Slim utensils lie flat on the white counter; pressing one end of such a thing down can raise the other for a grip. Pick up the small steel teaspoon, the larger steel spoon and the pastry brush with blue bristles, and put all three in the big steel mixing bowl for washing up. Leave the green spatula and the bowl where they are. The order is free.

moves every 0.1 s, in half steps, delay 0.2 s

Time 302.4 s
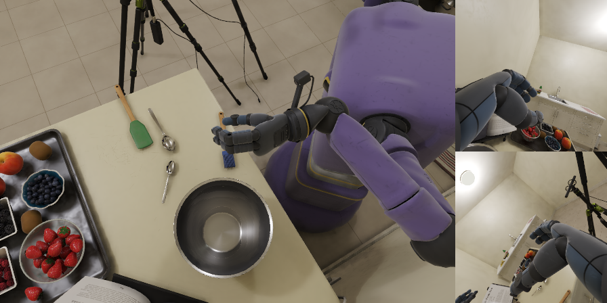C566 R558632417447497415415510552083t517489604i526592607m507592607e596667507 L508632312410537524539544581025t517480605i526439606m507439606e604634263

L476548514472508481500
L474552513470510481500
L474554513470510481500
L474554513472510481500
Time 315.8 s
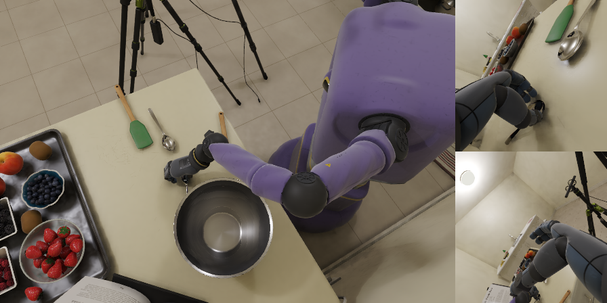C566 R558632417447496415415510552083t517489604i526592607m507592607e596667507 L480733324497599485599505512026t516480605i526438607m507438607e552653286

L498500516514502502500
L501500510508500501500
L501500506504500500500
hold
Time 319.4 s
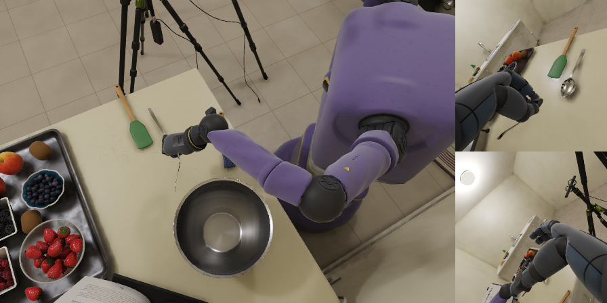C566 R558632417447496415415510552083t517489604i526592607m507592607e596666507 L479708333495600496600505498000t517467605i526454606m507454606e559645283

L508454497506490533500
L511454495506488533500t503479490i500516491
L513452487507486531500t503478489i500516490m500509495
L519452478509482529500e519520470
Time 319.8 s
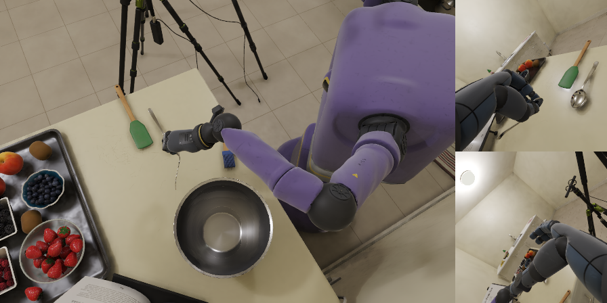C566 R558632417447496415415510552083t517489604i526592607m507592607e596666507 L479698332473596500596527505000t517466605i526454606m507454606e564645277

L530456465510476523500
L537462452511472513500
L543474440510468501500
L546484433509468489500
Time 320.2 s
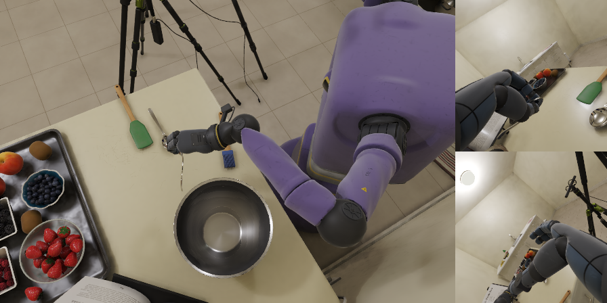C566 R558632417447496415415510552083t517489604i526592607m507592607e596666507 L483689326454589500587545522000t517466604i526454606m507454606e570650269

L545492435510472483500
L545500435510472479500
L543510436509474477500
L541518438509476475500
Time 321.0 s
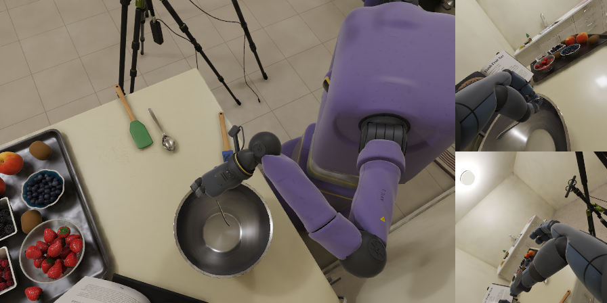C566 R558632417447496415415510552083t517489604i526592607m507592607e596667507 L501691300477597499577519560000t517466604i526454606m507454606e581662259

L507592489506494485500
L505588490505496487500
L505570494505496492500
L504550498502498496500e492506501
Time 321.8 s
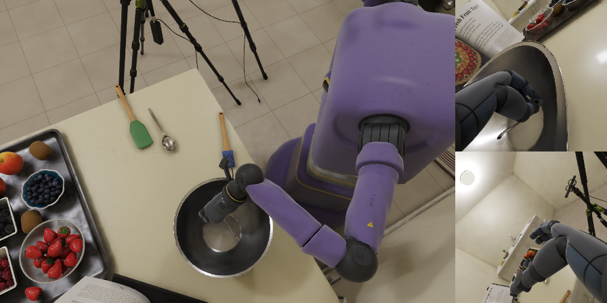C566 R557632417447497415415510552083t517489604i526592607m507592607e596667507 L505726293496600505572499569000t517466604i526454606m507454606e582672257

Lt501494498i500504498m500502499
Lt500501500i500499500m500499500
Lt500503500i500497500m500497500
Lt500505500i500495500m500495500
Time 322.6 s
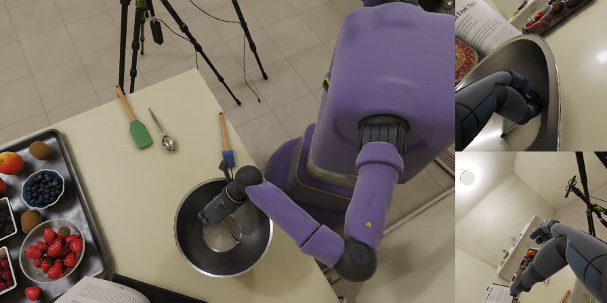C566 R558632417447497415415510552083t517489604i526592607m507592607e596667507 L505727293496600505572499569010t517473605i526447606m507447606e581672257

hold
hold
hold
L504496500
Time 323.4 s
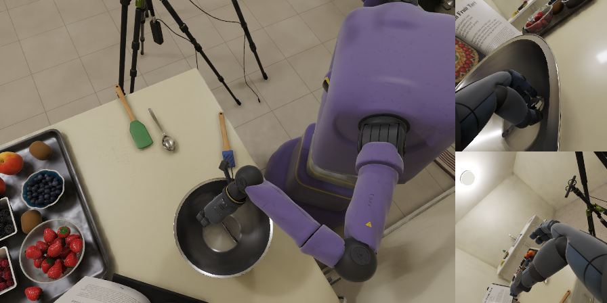C566 R558632417447497415415510552083t517489604i526592607m507592607e596667507 L505727293496600505572499569025t517480606i526439606m507439606e581672257

L506454499497500506500
L506430499497502512500
L506410499496502516500
L506400503494502517500
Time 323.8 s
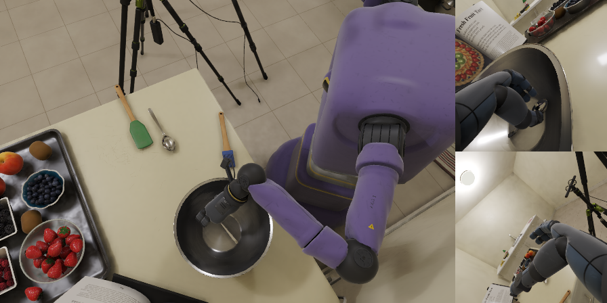C566 R558632417447497415415510552083t517489604i526592607m507592607e596667507 L505720293493600504573502569031t517483606i526436606m507436606e583673257

L501400512494504521500
L488412535493504525500
L474428557495506528500
L461454576495506528500e458412534
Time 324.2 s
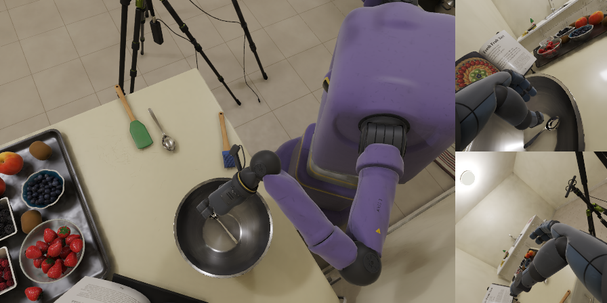C566 R558632417447497415415510552083t517489604i526592607m507592607e596667507 L504700295478597501573516567033t517484606i526435606m507435606e585674256

L456478586497506526500e444416550
L454494590499508524500
L454500590499508524500
L454510590502510520500
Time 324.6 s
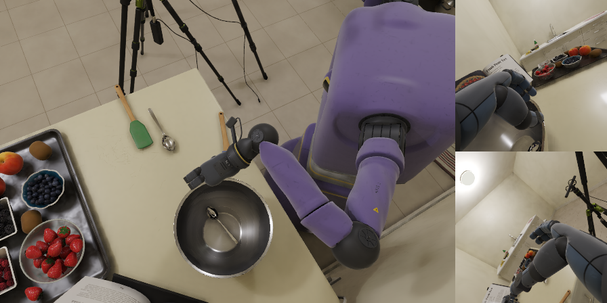C566 R558632417447496415415510552083t517489604i526592607m507592607e596667507 L494692312459591499571532563033t517484606i526435606m507435606e576656263

L454522588504510519500
L457536580505510513500
L462548574505512507500e441514564
L467558563508512503500
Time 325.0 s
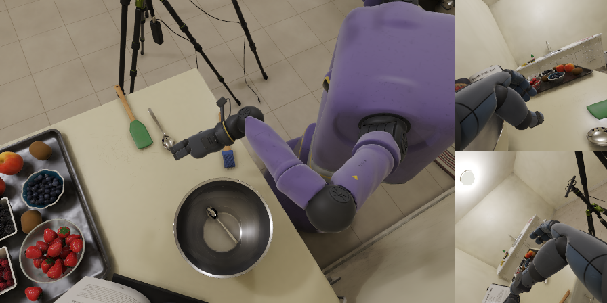C566 R558632417447496415415510552083t517489604i526592607m507592607e596666507 L482697333446584505570542557033t517484606i526435606m507435606e559646283

L472564549508512499500
L480552536506510499500
L487532523504506498500
L495514511
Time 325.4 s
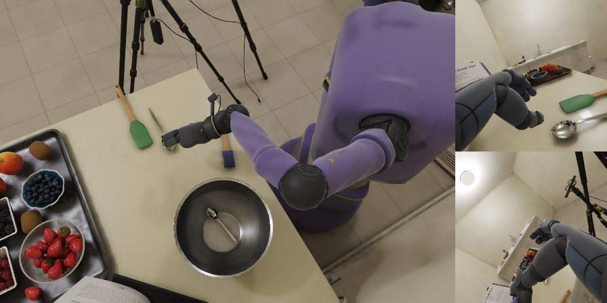C566 R558632417447497415415510552083t517489604i526592607m507592607e596666507 L475711345447584514575539553033t517484606i526435606m507435606e550651292

hold
hold
hold
hold
L495510506
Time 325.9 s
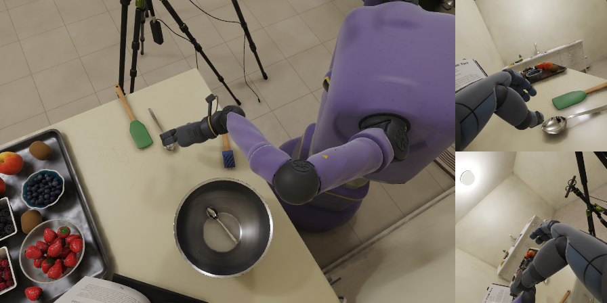C566 R558632417447496415415510552083t517489604i526592607m507592607e596666507 L475713347448584515576538553033t517484606i526435606m507435606e549652293

L487526511
L478540518
L476548521502498502500
L482548518
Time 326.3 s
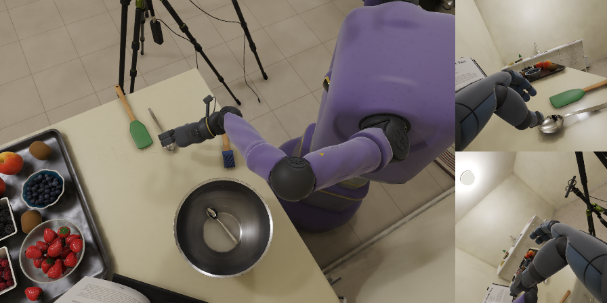C566 R558632417447496415415510552083t517489604i526592607m507592607e596666507 L471719349448584515576538553033t517484606i526435606m507435606e546654298

L491542509e484534520
L498530502
L502520498
L504516500
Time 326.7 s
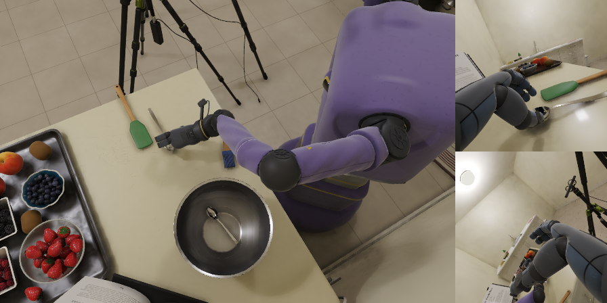C566 R558632417447496415415510552083t517489604i526592607m507592607e596666507 L468728351447583515575538554033t517484606i526435606m507435606e542660302

L502514500
L502508498
L502508498
Lt499503500
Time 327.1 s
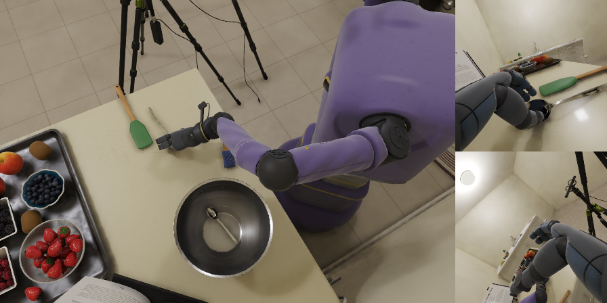C566 R558632417447496415415510552083t517489604i526592607m507592607e596666507 L468731352447583516575538554031t518482605i526435606m507435606e541662303

hold
L500506498500500498500t499497500i500505500m500505500
L500504498505500489500
L502504498510500481500i500505500m500505500
L504502498509500487500t499498500i500505500m500505500
L506500501i500504500m500504500
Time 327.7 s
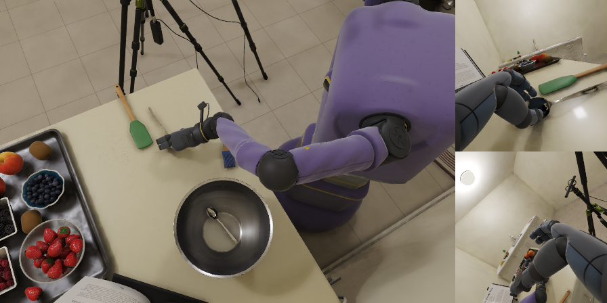C566 R558632417447496415415510552083t517489604i526592607m507592607e596667507 L468732352452586518577532555023t518478605i526439606m507439606e542661302

L508500503t498499500i500504500m500504500
L508500503t498499501i500504500m500504500
L508500503t499499501i500499500m500505500
L508502505t499498501i500499500m500505500
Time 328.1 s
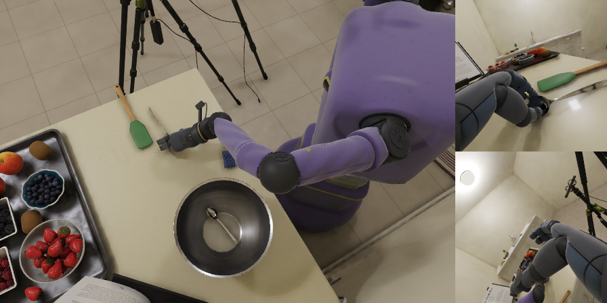C566 R558632417447496415415510552083t517489604i526592607m507592607e596666507 L469732352455587521578527556015t518475605i526444606m507444606e542661302

L510502505t499497500m500506500
L510504505t499496500
L508504503t499497500
L508504503m500507499
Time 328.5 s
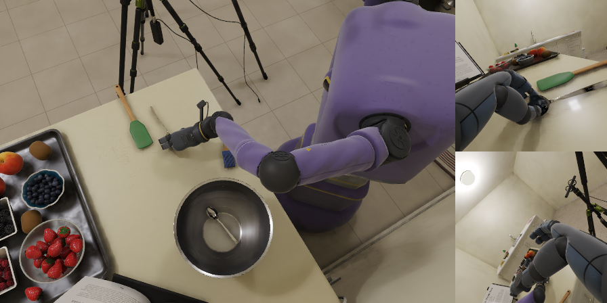C566 R558632417447496415415510552083t517489604i526592607m507592607e596666507 L470732353455587521578527556011t518471605i526445607m507445607e542661302

L506504503t499498500
L504502500t499498500
L504492498
L504478496t499498500
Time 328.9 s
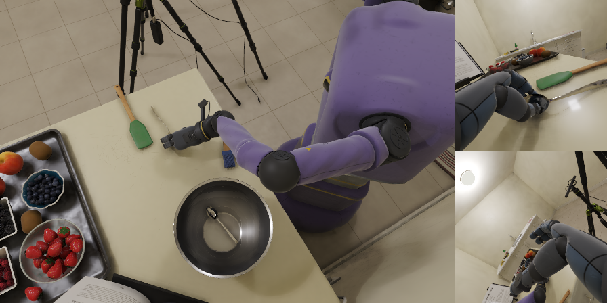C566 R558632417447496415415510552083t517489604i526592607m507592607e596666507 L471732354455587521578527556006t518467605i526445607m507445607e542661302

L505458494t499498501m500504500
L505444494t499498501m500501500e509480487
L507442495t500493497i500508497m500505498
L505448494t502483492i500515494m500509497
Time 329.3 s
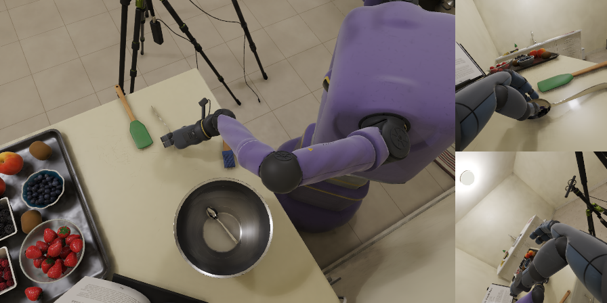C566 R557632417447496415415510552083t517489604i526592607m507592607e596666507 L472728353455587521578527556003t517466605i526447607m507447607e543658301

L504456496t503477487i500519491m500511496
L504470498t500504502i500502501m500502501
L502484498i500501502m500501502
Li500502501m500502501
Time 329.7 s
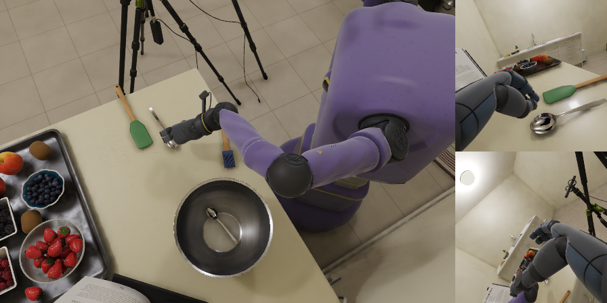C566 R558632417447496415415510552083t517489604i526592607m507592607e596666507 L472717352455587521578527556000t517458603i526453605m507453605e546653297

L502496500i500499500m500499500
Lt500498499i500502499m500501499
hold
L500502502497500494500t500503500i500498500m500497500
L498506502495502489500t500514501i500489500m500492500
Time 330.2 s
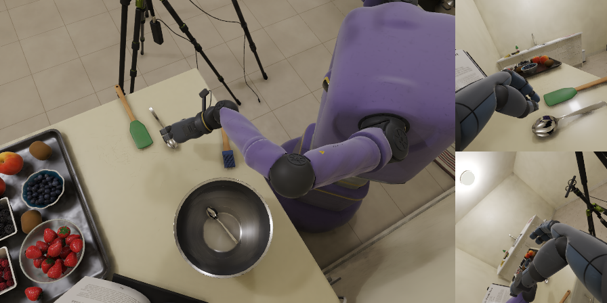C566 R558632417447496415415510552083t517489604i526592607m507592607e596666507 L472715352455587521578527556000t517462605i526453606m507453606e547652297

L498502502497502492500t500520501i500483500m500483500
Lt500518500
Lt500511500
L504498500i500497500m500497500
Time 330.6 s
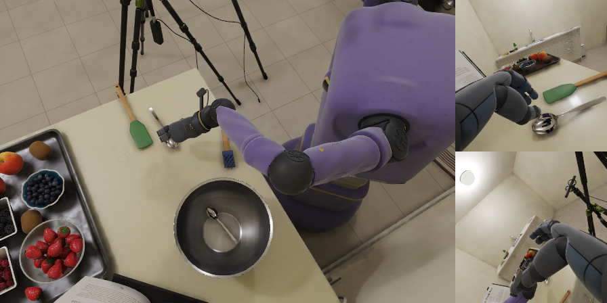C566 R558632417447496415415510552083t517489604i526592607m507592607e596666507 L472717352460590519580524555020t517477606i526441606m507441606e546652299

hold
L502502500498500498500
L496510502493504487500
L489520505489506475500
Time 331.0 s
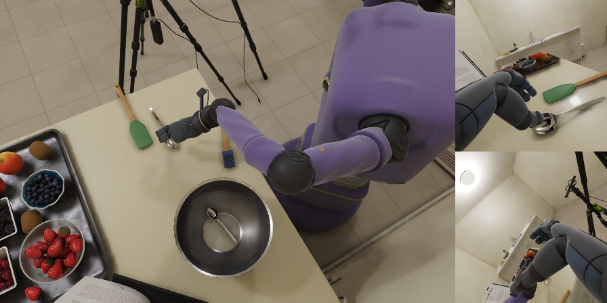C566 R558632417447496415415510552083t517489604i526592607m507592607e596666507 L472717352461590519580524555033t517484606i526436606m507436606e546651299

L489524507485508470500
L489526507485508468500
L489530507487506470500e480522538
L493534505490504477500e481534530
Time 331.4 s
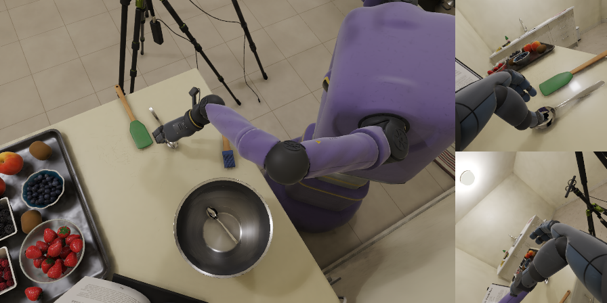C566 R558632417447496415415510552083t517489604i526592607m507592607e596666507 L470722353479597512586513549033t517484606i526436606m507436606e544651304

L498534502493504487500e486532519
L500528500e491526507
L502522500e494522503
L504520498
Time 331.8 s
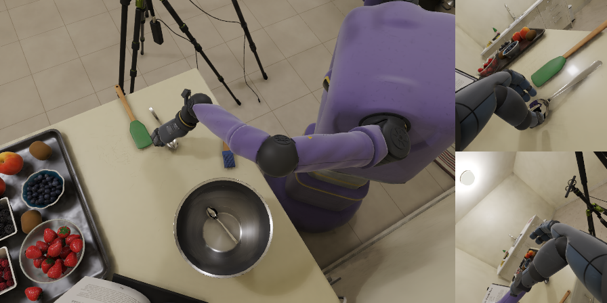C566 R558632417447496415415510552083t517489604i526592607m507592607e596666507 L468730353493600506589503546033t517484606i526436606m507436606e541656309

L502506498
L502502498
hold
hold
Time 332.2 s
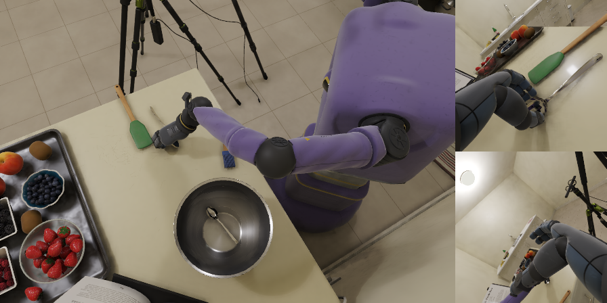C566 R558632417447496415415510552083t517489604i526592607m507592607e596666507 L468733353493600506589504546033t517485606i526436606m507436606e540659310

L504500500t500493500i500505500m500505500
L508498503
L508498503i500505500m500505500
L508498501t500494500i500505500m500505500
L508498501t500495500i500504500m500504500
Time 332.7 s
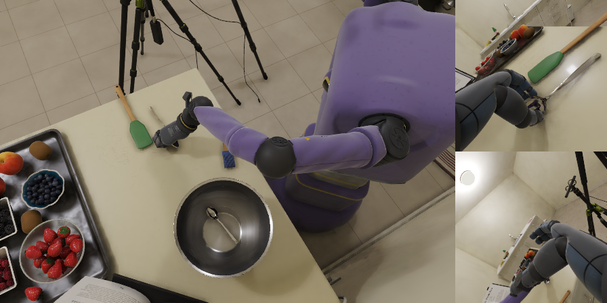C566 R558632417447496415415510552083t517489604i526592607m507592607e596666507 L469733354493600506589503546023t517480606i526441606m507441606e540659310

L508498503t500496500i500505500m500505500
L508498503t500495500i500505500m500505500
L508498503t500495500i500505500m500505500
L508498503t500495500i500499500m500505500
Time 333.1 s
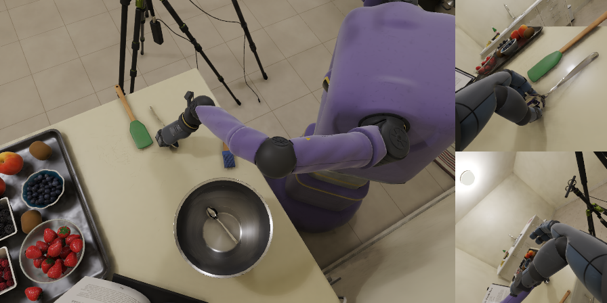C566 R558632417447496415415510552083t517489604i526592607m507592607e596666507 L470733354493600506589504546014t517475606i526445606m507445606e540658309

L508498503t500494500i500498500m500505500
L508498503t500494500m500505500
L508500501t500494500
L506500501t500497500
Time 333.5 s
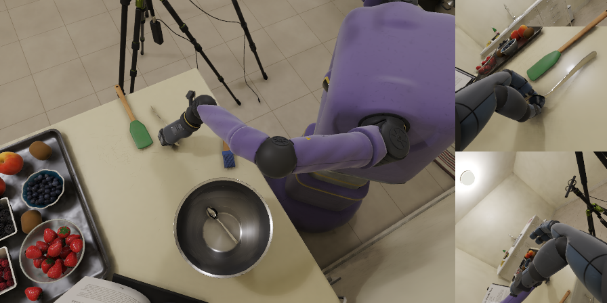C566 R558632417447496415415510552083t517489604i526592607m507592607e596666507 L471733355493600506589504546006t517470606i526448607m507448607e540658309

L504498498t500499499
L502488498m500506500
L502474496t500498499i500500499m500502499
L504458496t500489496i500507497m500504498
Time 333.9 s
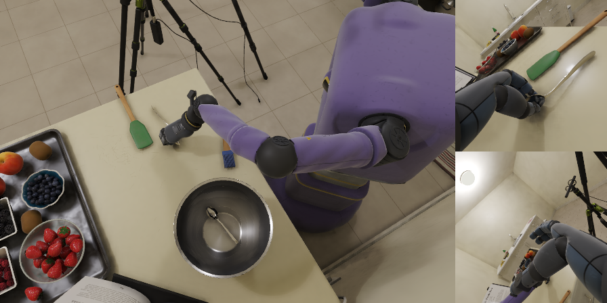C566 R558632417447496415415510552083t517489604i526592607m507592607e596666507 L472733355493600506589504546003t517467606i526448607m507448607e541658309

L507446495t502479492i500513494m500507497
L507442495t503474487i500517491m500510496e510484485
L505446494t503479490i500515492m500508496e509484489
L505458494t502484493i500512494m500507497e507486495
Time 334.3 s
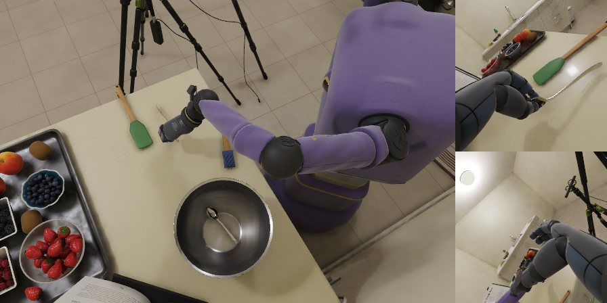C566 R558632417447496415415510552083t517489604i526592607m507592607e596666507 L473724354493600506589504546000t517463605i526450606m507450606e542653307

L504470498
L504482500
hold
hold
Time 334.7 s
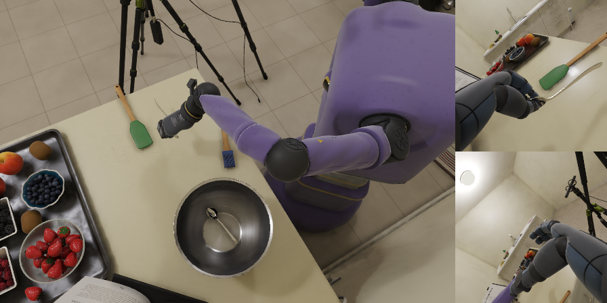C566 R558632417447496415415510552083t517489604i526592607m507592607e596666507 L473716354493600506589504546000t517463605i526450606m507450606e544650305

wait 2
L509488489501494506500
L520476478503490512500
L532464465504484519500
L541456454504480523500
